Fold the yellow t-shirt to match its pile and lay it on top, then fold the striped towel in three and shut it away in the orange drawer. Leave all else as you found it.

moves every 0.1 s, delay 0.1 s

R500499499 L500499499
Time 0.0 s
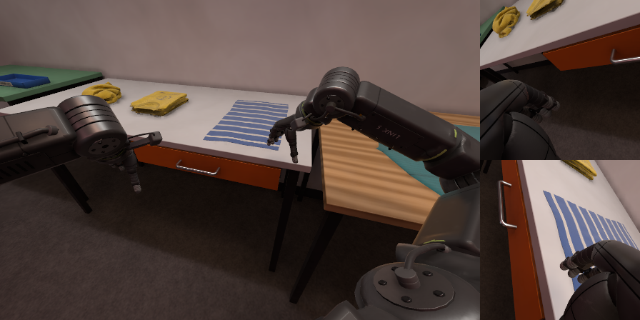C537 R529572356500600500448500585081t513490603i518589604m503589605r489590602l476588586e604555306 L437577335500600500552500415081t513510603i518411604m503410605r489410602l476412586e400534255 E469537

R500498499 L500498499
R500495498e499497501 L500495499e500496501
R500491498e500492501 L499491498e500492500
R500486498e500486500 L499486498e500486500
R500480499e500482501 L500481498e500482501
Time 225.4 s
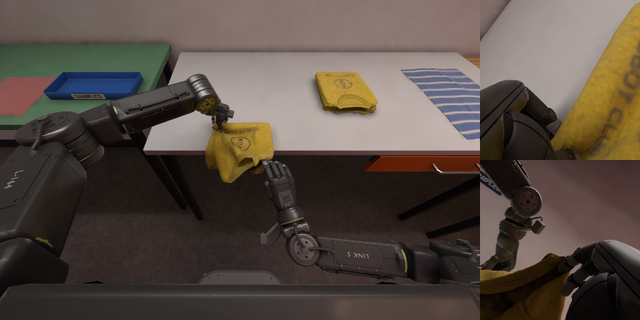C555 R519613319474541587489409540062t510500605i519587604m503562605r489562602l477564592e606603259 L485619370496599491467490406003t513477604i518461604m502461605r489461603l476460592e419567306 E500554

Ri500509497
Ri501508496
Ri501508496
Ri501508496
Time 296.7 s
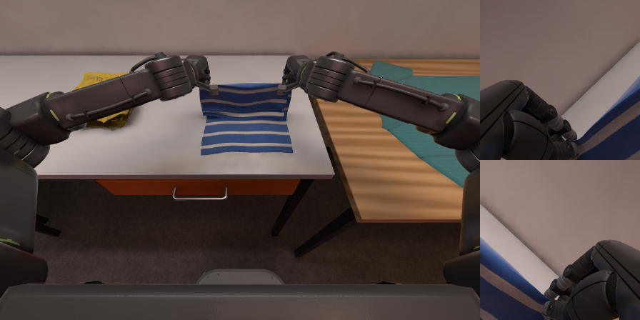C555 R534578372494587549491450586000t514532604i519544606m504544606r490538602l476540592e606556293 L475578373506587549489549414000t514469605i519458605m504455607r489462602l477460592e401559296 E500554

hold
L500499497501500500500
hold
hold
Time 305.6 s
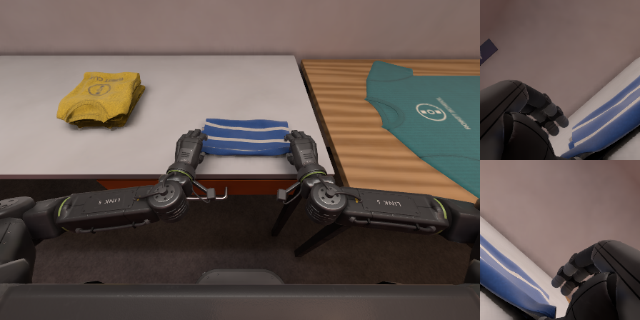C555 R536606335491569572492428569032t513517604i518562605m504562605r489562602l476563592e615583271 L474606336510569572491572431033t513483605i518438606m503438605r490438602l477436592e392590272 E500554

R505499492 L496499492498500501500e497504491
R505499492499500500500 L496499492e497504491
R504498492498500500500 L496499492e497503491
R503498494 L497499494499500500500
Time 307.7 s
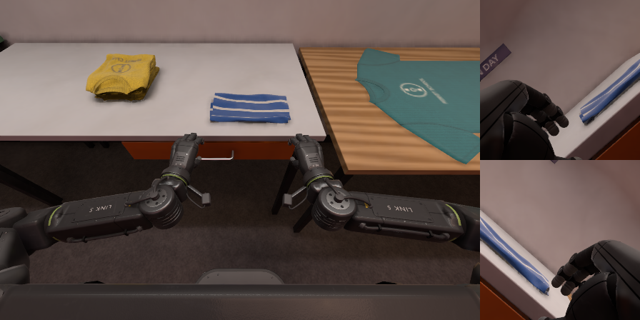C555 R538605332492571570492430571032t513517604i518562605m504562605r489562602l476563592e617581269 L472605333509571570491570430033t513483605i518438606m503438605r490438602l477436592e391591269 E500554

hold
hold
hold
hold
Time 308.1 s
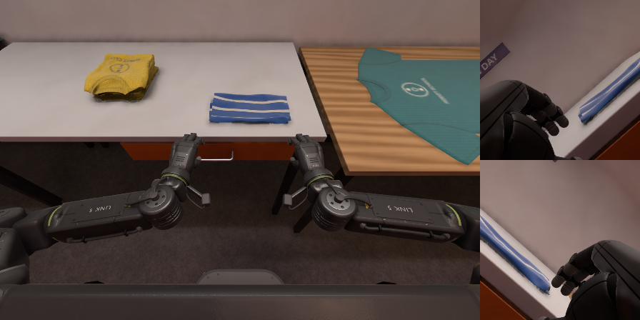C555 R538605332491571570492430571032t513517604i518562605m504562605r489562602l476563592e617581268 L472605332509571570491570430033t513483605i518438606m503438605r490438602l477436592e391591269 E500554

hold
hold
hold
R500497499 L500497499
R500491499e500491500 L500491499e500491500
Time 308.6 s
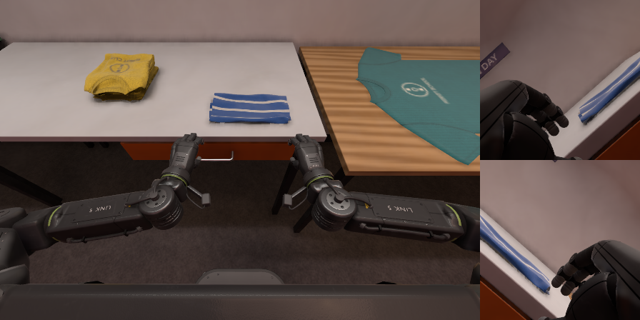C555 R538605332491571570492430571032t513517604i518562605m504562605r489562602l476563592e617581268 L472605332509571570491570429033t513483605i518438606m503438605r490438602l477436592e391591269 E500554

R500482499e500482500 L500482499e500482500
R500473499e500474500 L500473499e500474500
R500468499e500472501 L500468499e500472501
R500469499e500472501 L500469499e500472501
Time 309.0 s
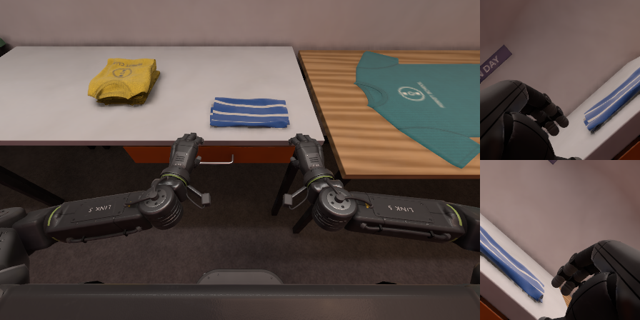C555 R538604332491571570492430571032t513517604i518562605m504562605r489562602l476563592e617581268 L472605332509571570491570429033t513483605i518438606m503438605r490438602l477436592e391591269 E500554

R500470499e500473501 L500470499e500473501
R500473499e500474500 L500473499e500474500
R500476499e499475500 L500477499e500475499
R500484499e499480500 L500484499e500479499
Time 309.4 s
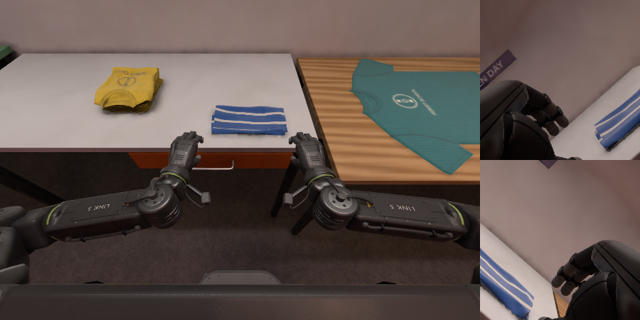C555 R538604332491571570492430571032t513517604i518562605m504562605r489562602l476563592e617581268 L472604332509571570491570429033t513483605i518438606m503438605r490438602l477436592e391591269 E500554

hold
hold
hold
hold
hold
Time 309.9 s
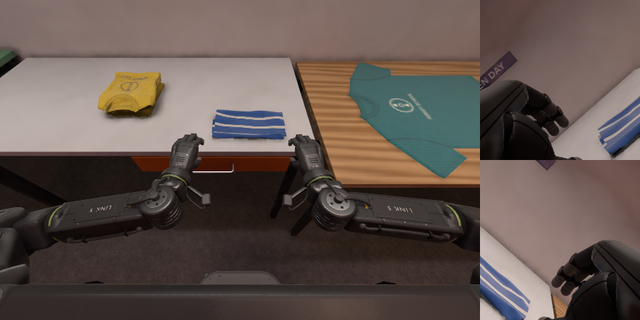C555 R538605332491571570492430571032t513517604i518562605m504562605r489562602l476563592e617581268 L472606332509571570491570429033t513483605i518438606m503438605r490438602l477436592e391591268 E500554

L499517496503500499500t500505500i500496500m500495500r500495500l500495500e501512485
L498536494505501499500t500506500i500494500m500494500r500493500l500494500e502519477
L498548493507501499500
L498549493508502499500
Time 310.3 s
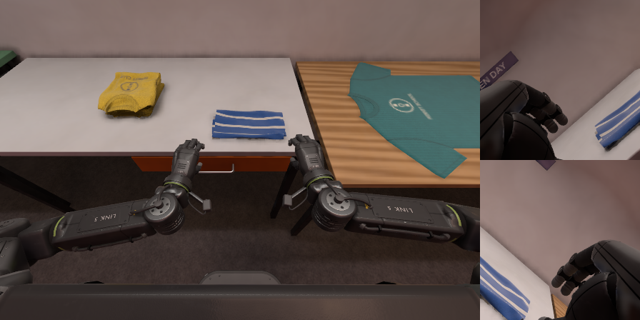C555 R538605332491571570492430571032t513517604i518562605m504562605r489562602l476563592e617581268 L471615331510568573491574433043t513488605i518433606m503433605r490432602l477431592e391596263 E500554

L499547494508502499500l500499500
R500499500 L499545495507502499500
L499542498506501499500e511514494
L499539501505500499500e512513499
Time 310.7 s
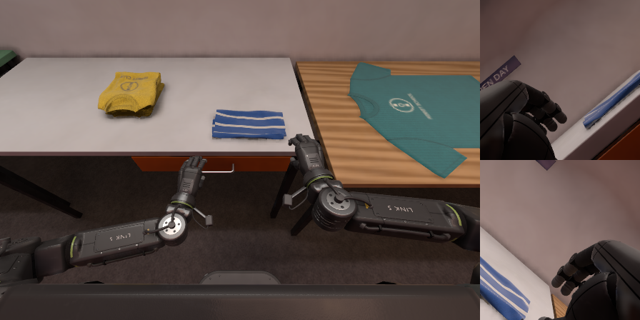C555 R538605332491571570492430571032t513517604i518562605m504562605r489562602l476563592e617581268 L471631330512560579491580440045t513489605i518432606m503432605r490431602l477430592e394602258 E500554

L500536505505500499500
L500534507504500499500
L499532510504500500500
L500529512504500500500
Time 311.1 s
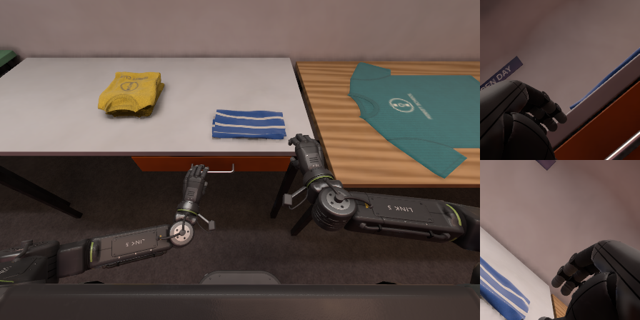C555 R538605332491571570492430571032t513517604i518562605m504562605r489562602l476563592e617581268 L471644333513556582492583445045t513489605i518432606m503432605r490431602l477430592e399606258 E500554

L500519509
hold
hold
hold
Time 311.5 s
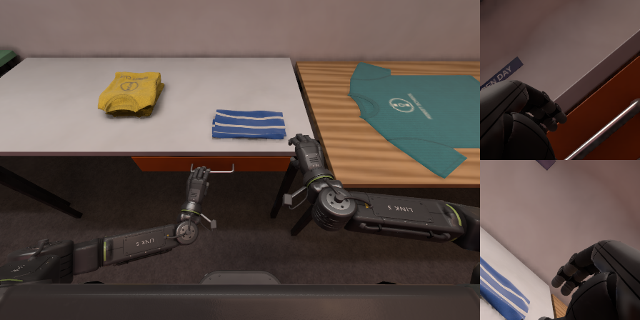C555 R538605332491571570492430571032t513517604i518562605m504562605r489562602l476563592e617581268 L471649335513554583491584447045t513489605i518432606m503432605r490431602l477430592e402609259 E500554

L500502504t500497500i500503500m500503500r500503500l500502500
L500505509t500495500i500505500m500505500r500505500l500505500
L500507512t500498500i500502500m500502500r500505500l500505500
L500507512t500495499i500503499m500501500
L500507512t500498500i500502500m500502500
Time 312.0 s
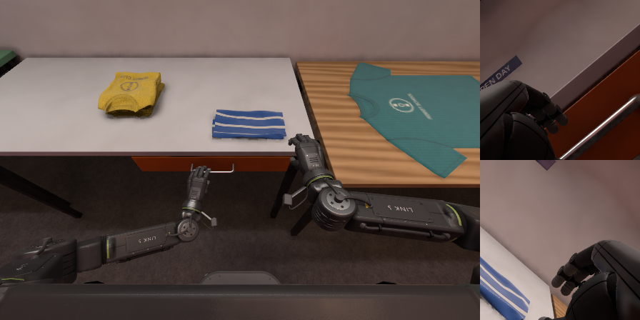C555 R538605332491571570492430571032t513517604i518562605m504562605r489562602l476563592e617581268 L471651338513554583491584447038t513486605i518435606m503436605r490436602l477434592e404609261 E500554

L501507512t500496500i500503500m500501500
L501507513t500492499i499506500m500503500
L500506512t500501500i499500500m500501500
L499504508i500498500
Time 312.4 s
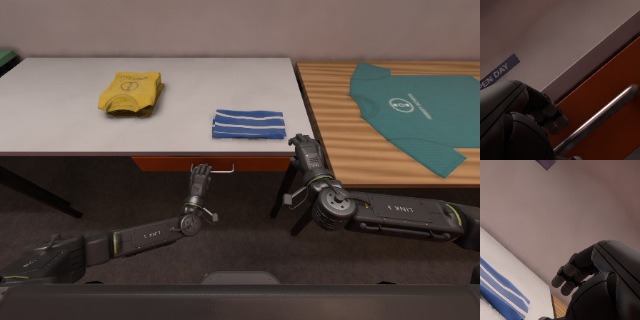C555 R538605332491571570492430571032t513517604i518562605m504562605r489562602l476563592e617581268 L471653343513554583491584447028t513480604i518440605m503438605r490437602l477435592e407611263 E500554

hold
L500500500t500502500
hold
hold
Lt500495500i500505500m500505500r500505500l500505500
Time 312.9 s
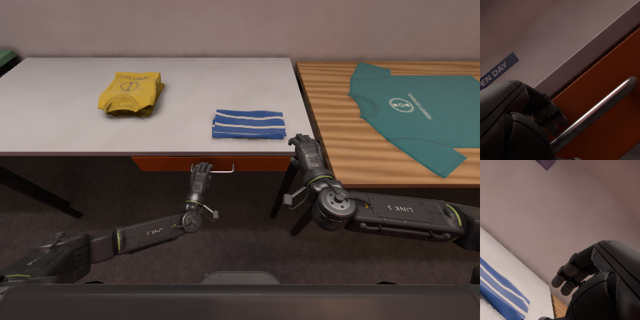C555 R538605332491571570492430571032t513517604i518562605m504562605r489562602l476563592e617581268 L471654345513554583491584447034t513484604i518437605m503438605r490437602l477435592e408611264 E500554

hold
Li500505500m500505500r500505500
Lt500496500i500505500m500505500r500505500l500505500
Lt500497500i500505500m500505500r500505500l500505500
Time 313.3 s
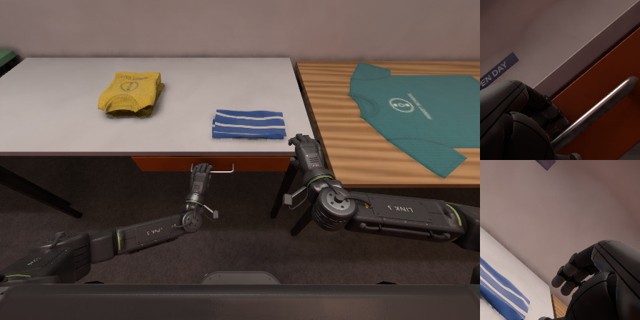C555 R538605332491571570492430571032t513517604i518562605m504562605r489562602l476563592e617581268 L471654345513554583491584447023t513479604i518443605m503444605r490443602l477441592e408611264 E500554

Lt500496500i500505500m500505500r500505500l500505500
Lt500496500i500506500m500505500r500505500l500505500
Lt500496500i500506500m500505500r500505500l500505500
Lt500496500i500506500m500505500r500505500l500505500
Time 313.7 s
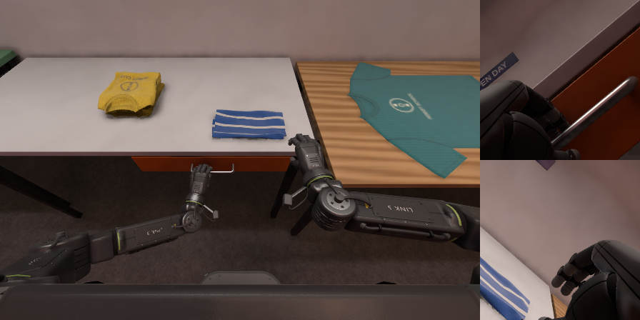C555 R538605332491571570492430571032t513517604i518562605m504562605r489562602l476563592e617581268 L471654345513554583491584447012t513475604i518450606m503450605r490449602l477447592e408611264 E500554

Lt499496500i500506500m500505500r500505500l500505500
Lt499496500i500501499m500505500r500505500l500505500
Lt500496500m500505500r500505500l500506500
Lt500495500r500504500
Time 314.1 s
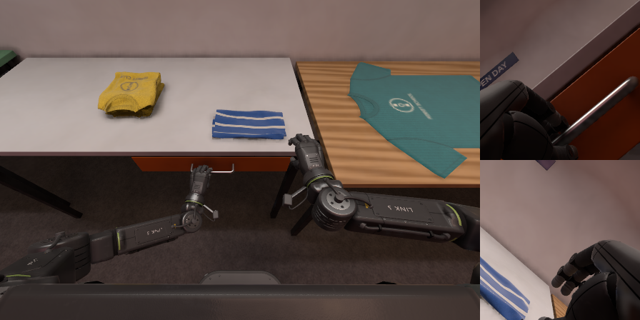C555 R538605332491571570492430571032t513517604i518562605m504562605r489562602l476563592e617581268 L471654345513554583491584447004t512470604i518451606m503455606r490455602l476453592e407611264 E500554

Lt500495500m500500499l501501500
Lt501493498i499505499m500502499l501502499
Lt502480491i499512496m501506497r500504498l501503499
Lt504469482i499518492m501511494r501505497
Lt505468480i499518491r501506497
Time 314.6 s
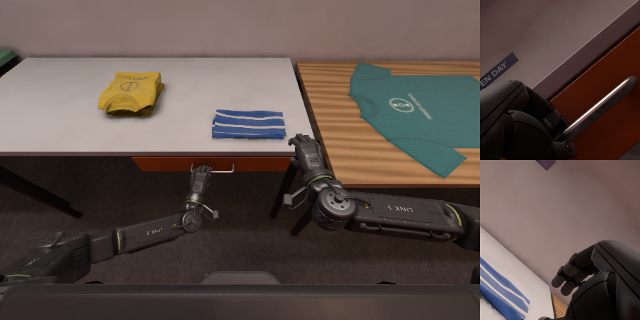C555 R538605332491571570492430571032t513517604i518562605m504562605r489562602l476563592e617581268 L471654345513554583491584447000t513467604i517453605m504458605r489457602l476454592e408611263 E500554

Li500518491m500509495r501504498l502504499
Lt503472483r500501500l502504498
Li500515493l501504498
hold
Lr500502499l501503499
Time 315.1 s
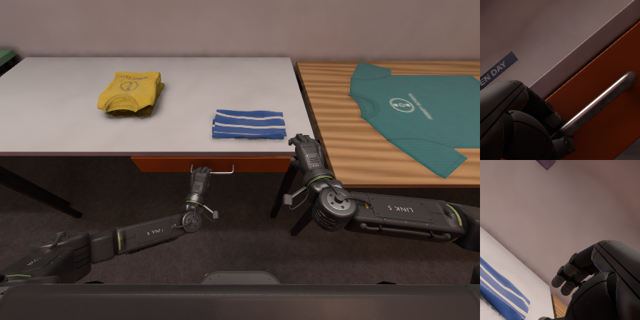C555 R538605332491571570492430571032t513517604i518562605m504562605r489562602l476563592e617581267 L471655345513554583491584447000t514464603i516456604m505462603r490461601l476455592e408611263 E500554

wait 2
L500495495
L500495492t502472484
L500495488
L500495487
L500494485e495498497
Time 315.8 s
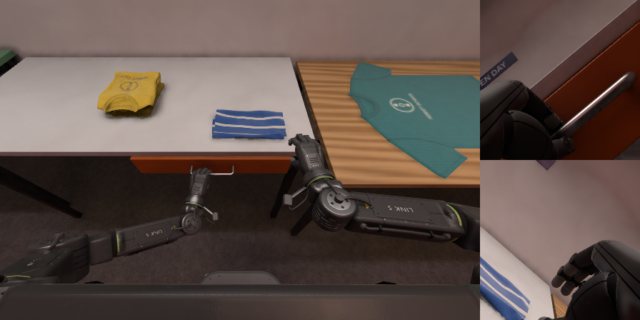C555 R538605332491571570492430571032t513517604i518562605m504562605r489562602l476563592e617581267 L471655342513554583491584447000t514464603i516456604m505462603r490461600l476455592e407611262 E500554

L500495484t501472483
L500495482t501471483
L500495481l501503499
L500495479
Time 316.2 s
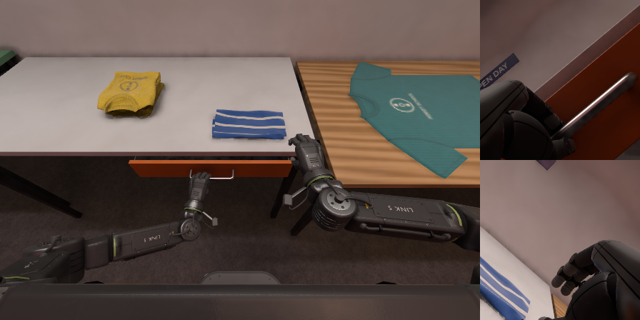C555 R538605331491571570492430571032t513517604i518562605m504562605r489562602l476563592e617581267 L471655337513554583491584447000t513465603i516457604m505462603r490461600l476456592e405610260 E500554

L500495479
L499495477
L499495476
L499495474t501471483
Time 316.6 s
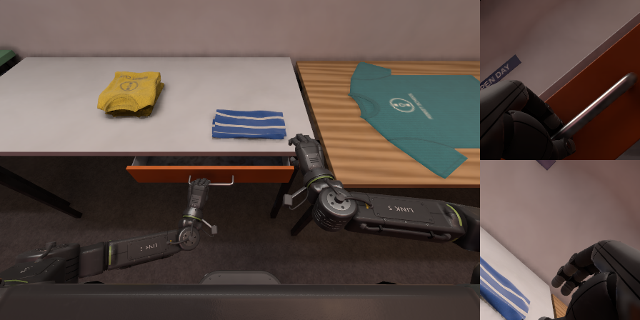C555 R538605331491571570492430571032t513517604i518562605m504562605r489562602l476563592e617581267 L471655330513554583491584447000t513465603i516457604m505462603r490461600l476456592e404610256 E500554

L499496473i501513494e495501481
L499496472t500470483e495502479
L499496470e495502476
L499496469i500512494e495502475
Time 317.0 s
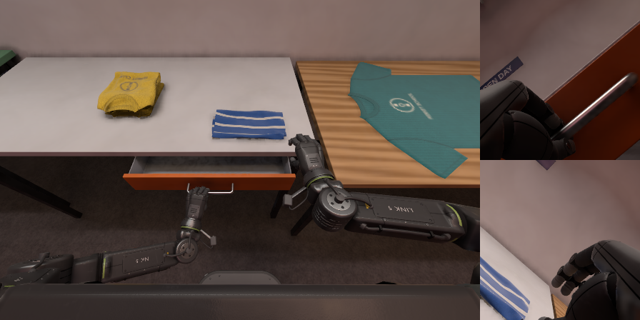C555 R538605332491571570492430571032t513517604i518562605m504562605r489562602l476563592e617581267 L471655322513554583491584447000t513466603i516457604m505463603r490461600l476456592e402611250 E500554

L499496467e496502472
L499496466i499510495l500503499e496501470
L500496465i496505498e497500469
L500496464l500502500e497499469
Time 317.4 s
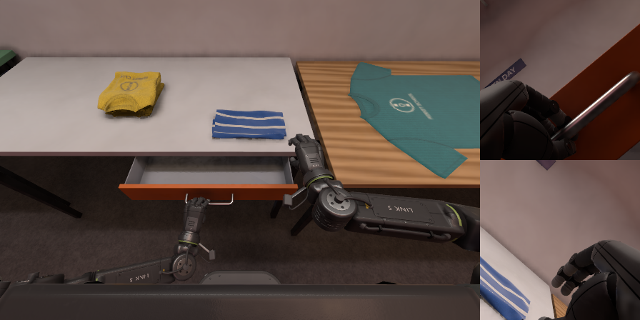C555 R538605332491571570492430571032t513517604i518562605m504562605r489562602l476563592e617581267 L471655312513554583492584447000t513466603i520458604m505463602r490462600l476458591e402612240 E500554

L500496463i497508496l502502499e497498468
L499496461i498510495l502503499e498497468
L499496462l502503499e498497469
L499496472e499497478
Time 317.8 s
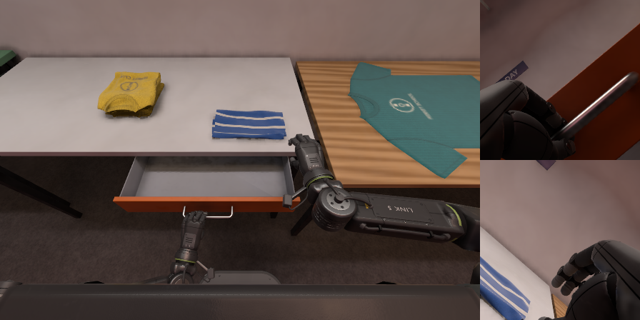C555 R538605332491571570492430571032t513517604i518562605m504562605r489562602l476563592e617581268 L471655300513554583491584447000t513466603i518458604m505463602r490462600l476457591e401612229 E500554

hold
Li499508496
Lt505469481i498513493l501502500
L500496497
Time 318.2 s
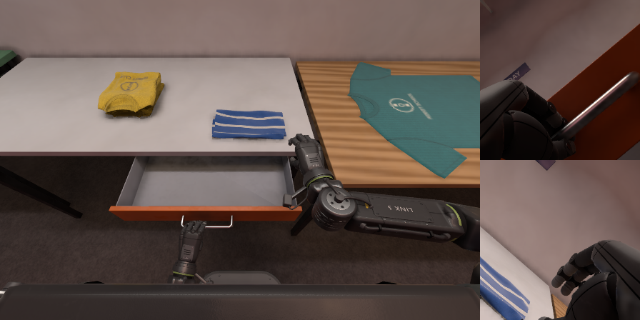C555 R538605332491571570492430571032t513517604i518562605m504562605r489562602l476563592e617581268 L471655295513554583491584447000t513466603i519458604m505463602r490462600l476458592e401612227 E500554

L500496496l501502499
L500496492l501503499
R500499498 L499496486e498497490
L499496482l501502499e499496485
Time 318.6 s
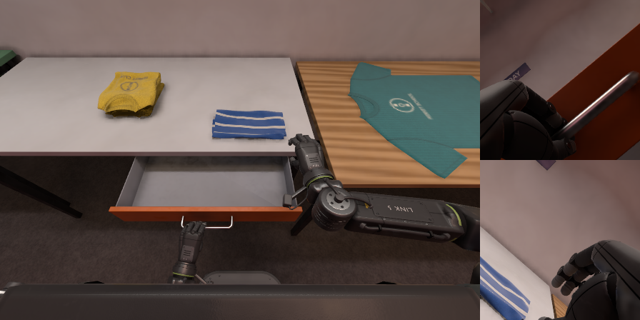C555 R538605332491571570492430571032t513517604i518562605m504562605r489562602l476563592e617581268 L471655294513554583491584447000t514466603i518458603m505463602r490462600l476458592e401612225 E500554

L499496481l502502499e499496483
L499496481e499496484
L499496481l501502499e499496485
L499496481e500495484
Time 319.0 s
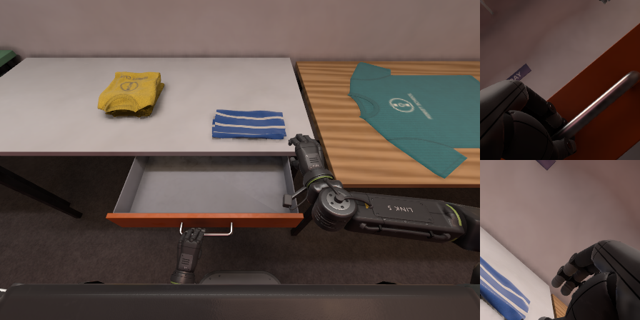C555 R538605332491571570492430571032t513517604i518562605m504562605r489562602l476563592e617581268 L471655288513554583491584447000t514466603i518458603m505464602r490462600l477458592e402611220 E500554

L499496481e500495484
L499496481e500495485
L499496482e500495486
L499496486e499495490
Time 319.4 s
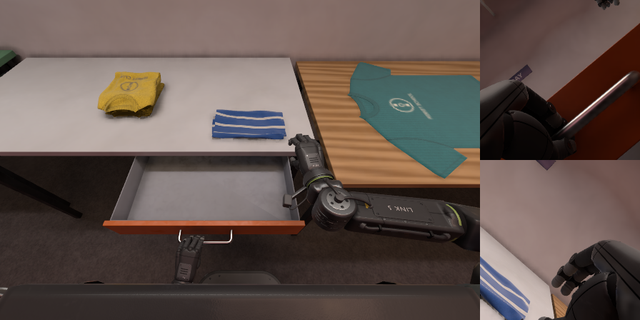C555 R538605332491571570492430571032t513517604i518562605m504562605r489562602l476563592e617581268 L471655283513554583491584447000t514466603i518458603m505464602r490462600l477458592e402610215 E500554

Le499497494
hold
L499496497
hold
Lt502476487i499510495m499503498l501501500
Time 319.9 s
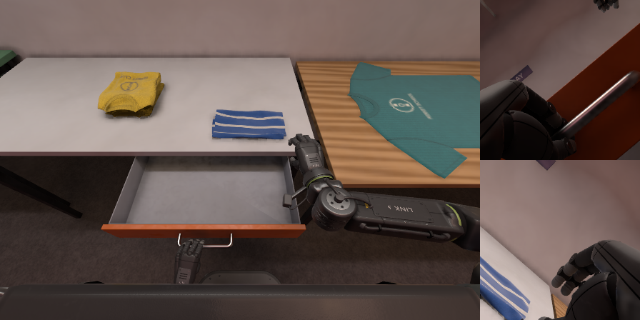C555 R538605332491571570492430571032t513517604i518562605m504562605r489562602l476563592e617581268 L471655281513554583491584447000t514466603i518458603m505464602r490462600l477458592e402609214 E500554

Lt501491497i499503499m500501500l500501500
Lt500501500i500499500m500499500r500499500l500499500
Lm501498500r500498500l499498500
Lt499500499i500498500m501497500r500497500l500498500
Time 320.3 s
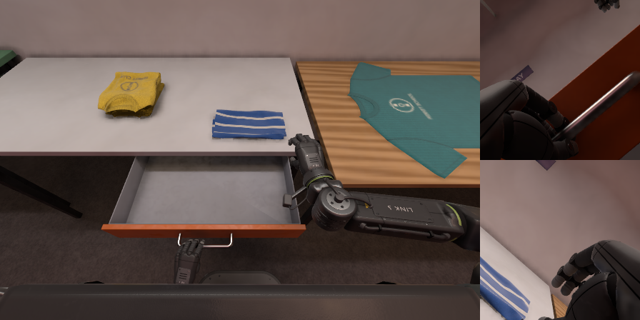C555 R538605332491571570492430571032t513517604i518562605m504562605r489562602l476563592e617581268 L471654281513553584491585448000t515470604i519458604m504463602r490462600l477458592e402609214 E500554

Lt499499499i500497500m501497500r500497500l500497500
Lt499502499i500493501m501492501r499492501l500493500
Lt499510500i499486501m501482502r500487501l499484500
Lt498517500i499483502m500478502r500484502l500481500
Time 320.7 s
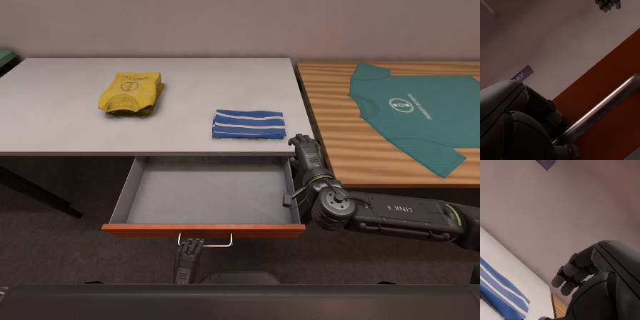C555 R538605332491571570492430571032t513517604i518562605m504562605r489562602l476563592e617581268 L471654281513554583491584447005t514473604i519452604m506457603r490455600l477452592e402609214 E500554

Lt499513500i499487501m499483501r500488501l500486500
Lt499506500m498491500r500489501l501492499
Lm498497501
Li500499500r500495500
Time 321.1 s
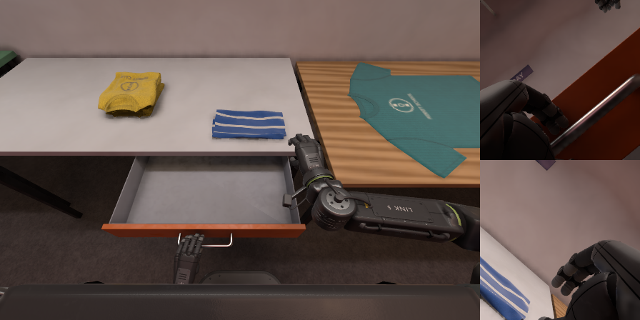C555 R538605332491571570492430571032t513517604i518562605m504562605r489562602l476563592e617581268 L471654281513554583491584447036t513486604i518437605m505437605r490439602l477435592e402609214 E500554

hold
Lt500499500
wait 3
L500498493e501497492
L499497487e502495485
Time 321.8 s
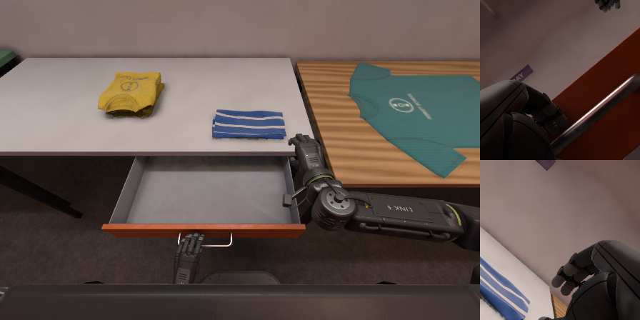C555 R538605332491571570492430571032t513517604i518562605m504562605r489562602l476563592e617581268 L471654281513554583491584447036t512485604i518437605m504436606r490436602l477434591e402609214 E500554

L499494483e501493484
L500491484
L500488488
L500487491
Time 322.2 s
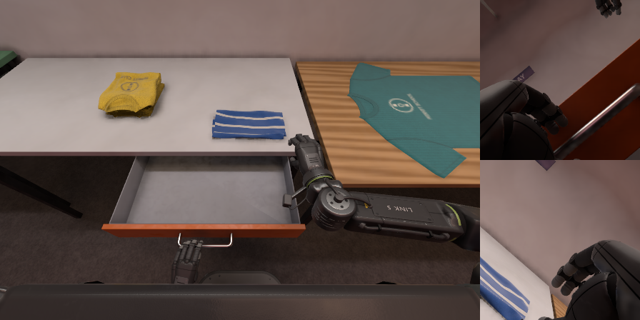C555 R538605332491571570492430571032t513517604i518562605m504562605r489562602l476563592e617581269 L471651275513554583491584447036t512485604i518437605m504436606r490436602l477434591e402606209 E500554

L500483495
L500478497501501499500
L499470498502502499500
L499466498
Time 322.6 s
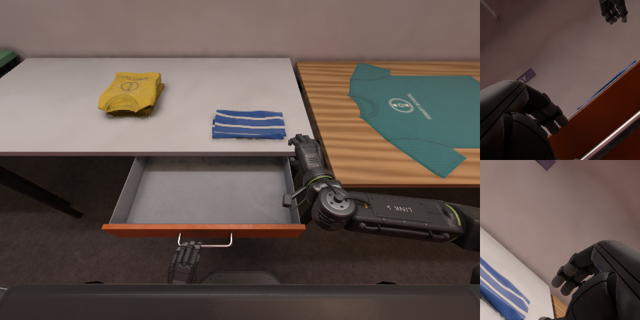C555 R538605332491571570492430571032t513517604i518562605m504562605r489562602l476563592e617581268 L471644274514553583491585447036t512485604i518437605m504436606r490436602l477434591e398603208 E500554

L499465498501502500500
L499467500
L500471506501502500500
L500475515500501500500
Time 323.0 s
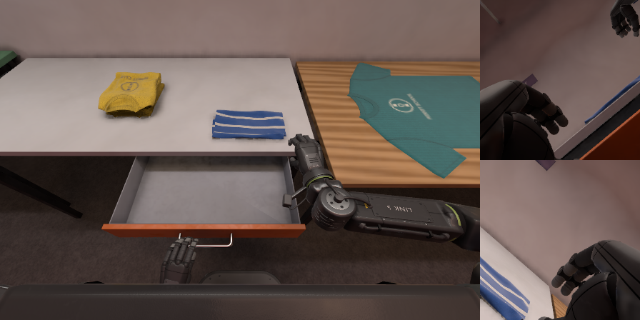C555 R538605332491571570492430571032t513517604i518562605m504562605r489562602l476563592e617581268 L470632274516553583490585448036t512485604i518437605m504436606r490436602l477434591e394598209 E500554

L500478527499501500500
L501480537499501500500
L501482543499501500500
L501485547498501500500
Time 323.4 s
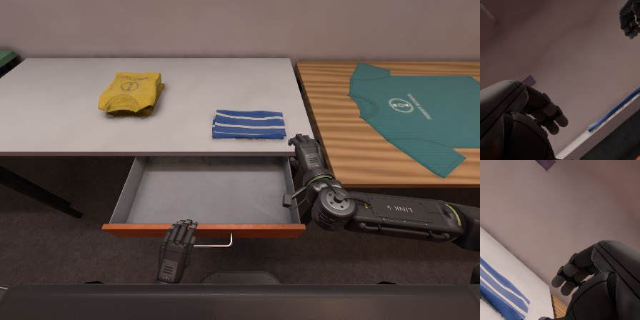C555 R538605332491571570492430571032t513517604i518562605m504562605r489562602l476563592e617581268 L471625286517555582489584447036t512485604i518437605m504436606r490436602l477434591e392599213 E500554

L501488547497501501500
L502490547496500501500
L502492548495500501500
L503493550494500501500
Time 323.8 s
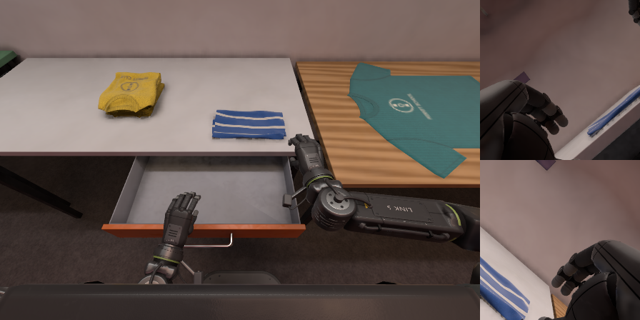C555 R538605332492571570492430571032t513517604i518562605m504562605r489562602l476563592e617581268 L471622303516559579488581443036t512485604i518437605m504436606r490436602l477434591e395604220 E500554

L504493552494500501500
L505493553494500501500
L505493552494500501500e510514546
R500499500499500500500 L505493552494500502500e509509550
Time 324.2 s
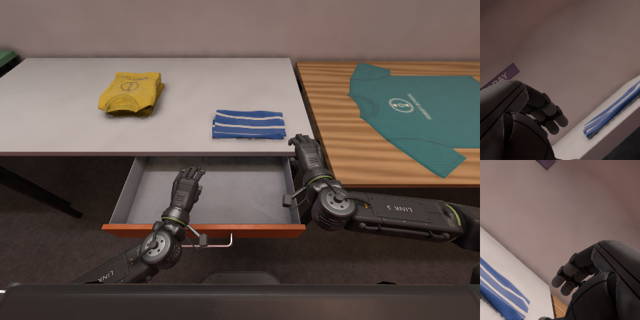C555 R538605332492571570492430571032t513517604i518562605m504562605r489562602l476563592e617581268 L473620322516565575487576437036t512485604i518437605m504436606r490436602l477434591e399610232 E500554

R500499507495500499500 L505490550491499502500e509505555
R500500517491500499500 L506488549487498503500
R500500532488500498500 L507485548484498503500
R500501543487501498500 L509484547483498503500
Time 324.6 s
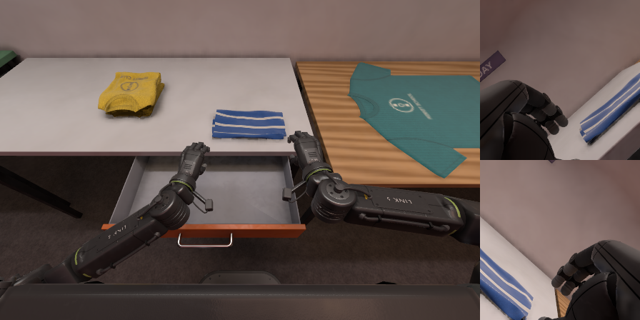C555 R538606338493577563491436577032t513517604i518562605m504562605r489562602l476563592e616580272 L475617339513574566486567427036t512485604i518437605m504436606r490436602l477434591e403611252 E500554

R500500550486501498500 L509485547483498503500
R500501552486500499500e485488529 L509488547483497503500
R500502552485500499500e483486531 L508491549482497503500
R501503552483501499500 L508494550482497503500e524476557
